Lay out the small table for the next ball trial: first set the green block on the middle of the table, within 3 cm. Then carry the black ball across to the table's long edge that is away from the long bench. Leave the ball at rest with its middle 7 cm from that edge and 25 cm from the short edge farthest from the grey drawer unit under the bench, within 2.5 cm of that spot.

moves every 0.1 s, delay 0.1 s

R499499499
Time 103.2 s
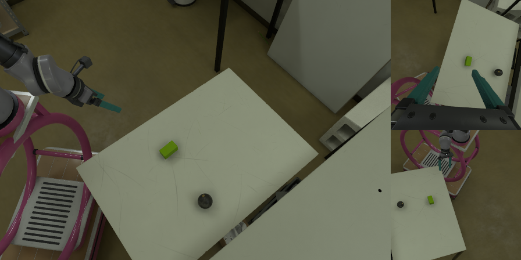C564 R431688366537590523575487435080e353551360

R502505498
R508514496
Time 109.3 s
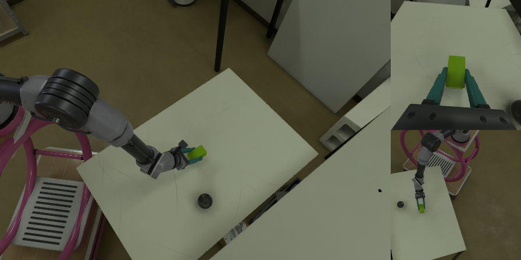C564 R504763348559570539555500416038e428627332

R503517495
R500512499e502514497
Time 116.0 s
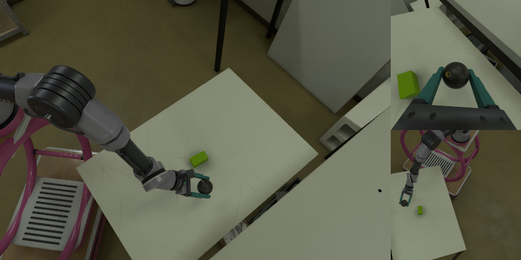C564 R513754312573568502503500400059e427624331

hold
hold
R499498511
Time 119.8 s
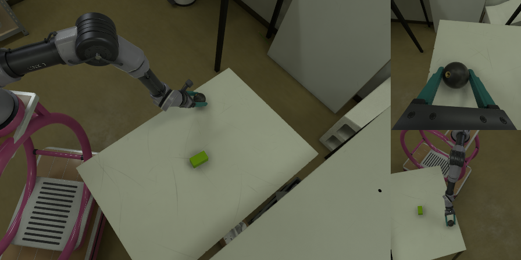C564 R508770421559569542558500419059e433637385

hold
hold
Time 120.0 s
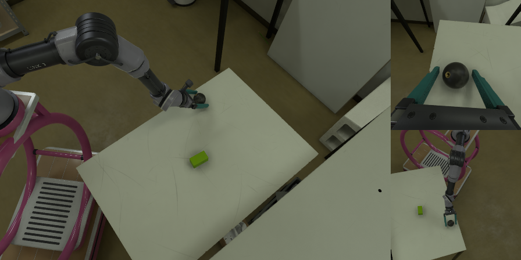C564 R508770421559569542558500419080e433637385

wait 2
R495493496
R490487492e499486492
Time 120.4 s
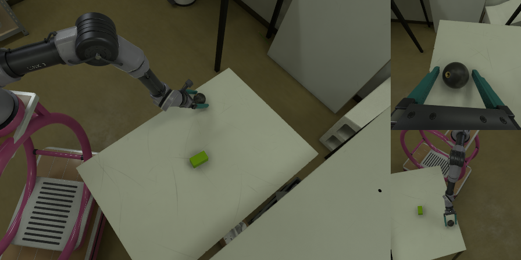C564 R508770421559569542558500419080e433637385

R483477487
R478470484
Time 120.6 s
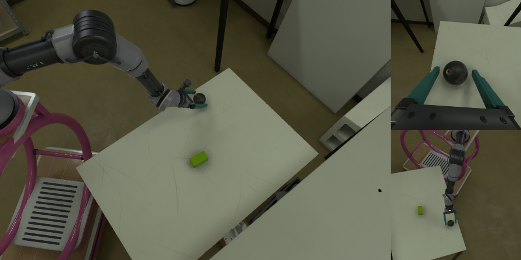C564 R506767419559569542558500418080e432634384

R476461483
R476459483
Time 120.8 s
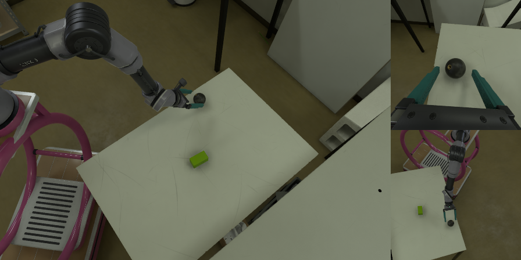C564 R501760415559569542558500418080e431627382

R477459484
R480462486e486463486
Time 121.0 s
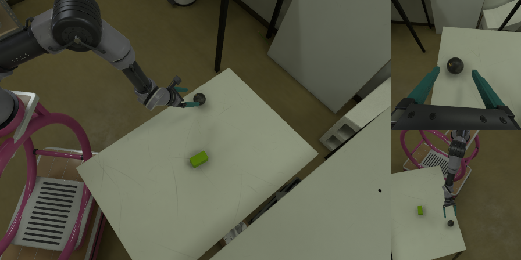C564 R496752412559569542558500418080e428617381

R485470489
R490480492
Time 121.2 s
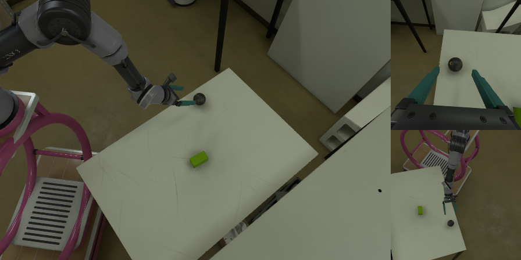C564 R492744409559569542558500418080e425609379

R495489497
hold
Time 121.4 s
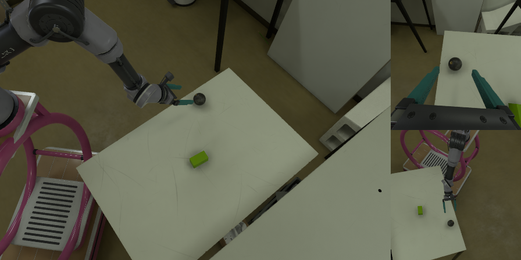C564 R491741408559569542558500418080e423605377

R499498500
hold
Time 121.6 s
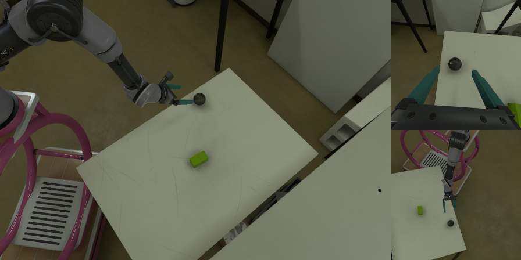C564 R491741408559569542558500419080e422604377

hold
hold
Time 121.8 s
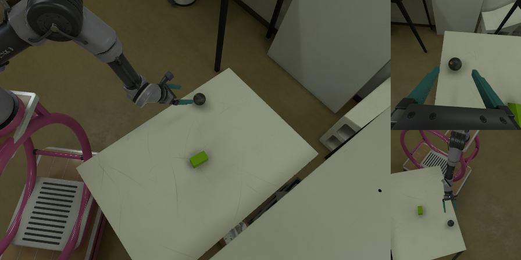C564 R491741408559569542558500419080e422604377

hold
hold
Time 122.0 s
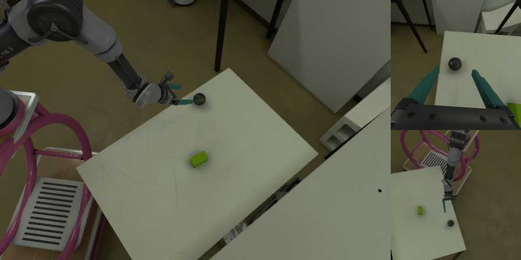C564 R491741408559569542558500419080e422604377

hold
hold
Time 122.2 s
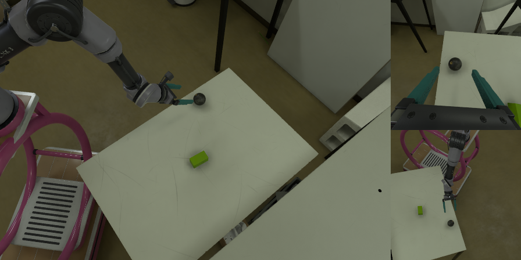C564 R491741408559569542558500419080e422604377

done
